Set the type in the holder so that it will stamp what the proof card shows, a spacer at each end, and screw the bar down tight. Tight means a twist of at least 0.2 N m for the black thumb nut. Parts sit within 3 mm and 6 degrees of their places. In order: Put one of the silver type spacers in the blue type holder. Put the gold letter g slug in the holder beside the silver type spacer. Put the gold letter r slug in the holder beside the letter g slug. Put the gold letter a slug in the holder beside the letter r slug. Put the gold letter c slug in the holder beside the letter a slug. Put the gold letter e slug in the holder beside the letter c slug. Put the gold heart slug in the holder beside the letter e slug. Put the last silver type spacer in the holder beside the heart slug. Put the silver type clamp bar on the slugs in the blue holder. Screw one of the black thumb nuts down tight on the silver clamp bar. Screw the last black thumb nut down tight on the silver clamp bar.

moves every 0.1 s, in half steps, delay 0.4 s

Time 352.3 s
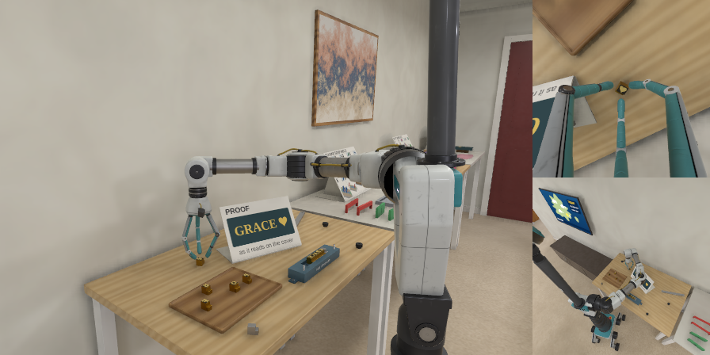C513 R445629525500600500403500522035t500476699i520512700m479512700e531557548

R504522499
R504522499
R504516499
hold
R503500498
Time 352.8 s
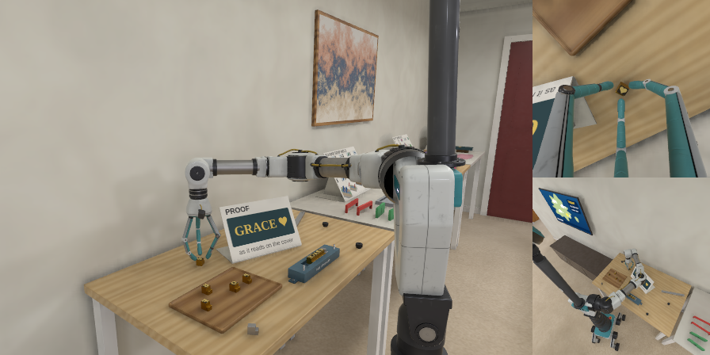C513 R445630525500600500403500522035t500476699i520512700m479512700e532557548

Rt500502500i497498500m503498500
Rt500508500i493496500m507496500
Rt500501500i498499500m502499500
Rt500504499i494496498m507496498
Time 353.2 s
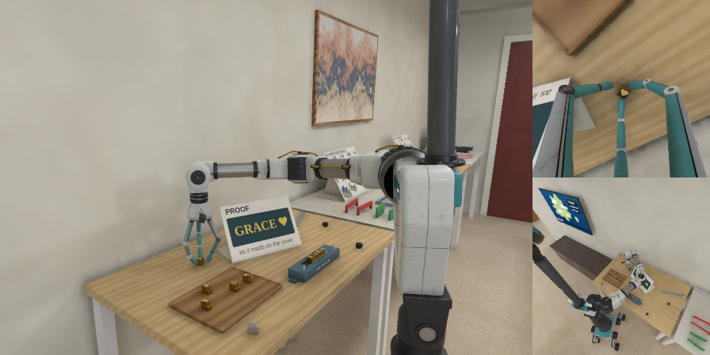C513 R446633525500600500403500522035t500476699i520512700m479512700e532559549

Rt500504498i493496497m508496497
Rt500507498i491495497m509495497
hold
hold
